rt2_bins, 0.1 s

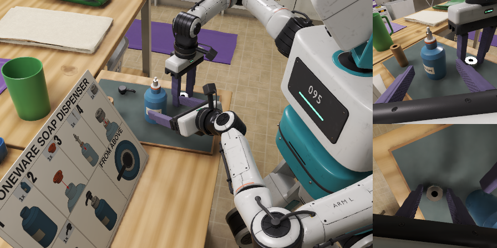R 316 -374 25, 0 0 -100, 84 55 0, 56. L 398 -271 88, 33 -85 -41, -93 -36 -1, 100. Base. Camera 645 520 810, -26 -68 -69, -95 31 6

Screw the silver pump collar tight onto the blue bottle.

0 128 128 128 128 128 128 223 128 128 128 128 128 128 57 128 128 128
